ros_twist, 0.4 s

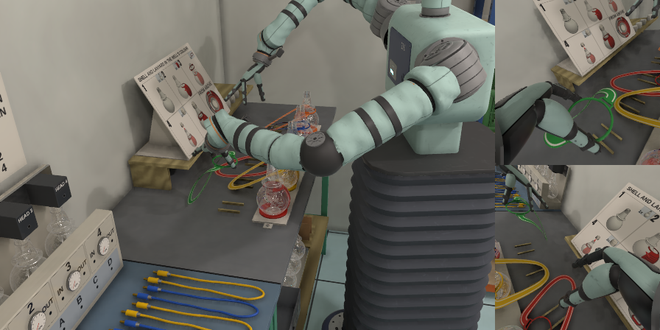R 438 -313 1049, -18 29 -94, 96 25 -10, 78, tips 10 14 107, 23 76 108, 4 132 82. L 531 -6 983, -31 -35 -89, -81 59 5, 81, tips 10 0 106, 23 -79 107, 4 -129 85. Base. Camera 419 1180 1596, 3 -88 -47, -100 -1 -5

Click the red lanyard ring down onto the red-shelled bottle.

right_twist: {linear: {x: 0.000, y: -0.003, z: -0.001}, angular: {x: 0.01, y: 0.00, z: 0.01}}
right_gripper: {position: 0.077}
right_thumb: {thumb_x: 0.000, thumb_y: 0.000, thumb_z: 0.000}
right_index: {index_x: 0.000, index_y: 0.000, index_z: 0.000}
right_middle: {middle_x: 0.000, middle_y: 0.000, middle_z: 0.000}
left_twist: {linear: {x: 0.000, y: -0.003, z: 0.000}, angular: {x: 0.00, y: 0.00, z: 0.00}}
left_gripper: {position: 0.077}
left_thumb: {thumb_x: 0.000, thumb_y: 0.000, thumb_z: 0.000}
left_index: {index_x: 0.000, index_y: 0.000, index_z: 0.000}
left_middle: {middle_x: 0.000, middle_y: 0.000, middle_z: 0.000}
cmd_vel: {linear: {x: 0.000, y: 0.000}, angular: {z: 0.000}}
